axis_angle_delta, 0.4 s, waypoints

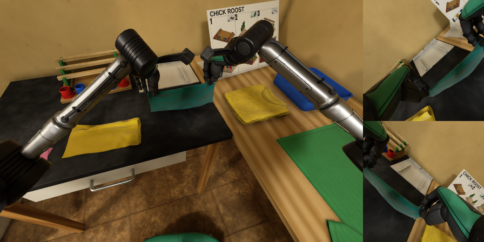R 600 -129 946, 8 2 -100, 94 33 8, 0, tips 15 42 123, 21 55 126, 4 54 124, -12 48 122, -28 51 109. L 560 62 946, 8 2 -100, -99 -9 -8, 0, tips 15 -37 125, 22 -50 125, 4 -52 125, -12 -47 122, -27 -49 110. Base. Head -3 42. Camera 142 -4 1280, 64 -4 -76, -5 -100 1

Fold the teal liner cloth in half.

right position: -1.8 -0.3 2.5; rotation: -0.57 0.63 0.53 0.9; thumb: 0.3 2.4 -1.1; index: -0.1 -1.7 -0.7; middle: 0.0 -0.6 -0.3; ring: 0.0 0.0 0.0; little: 0.0 0.1 0.0
left position: -2.2 -0.2 2.6; rotation: 0.07 0.76 0.65 0.8; thumb: 0.4 -3.4 -1.6; index: -0.3 1.8 -0.8; middle: 0.1 0.9 -0.5; ring: 0.0 0.0 0.0; little: 0.0 0.0 0.0
base: 0.0 0.0 0.0
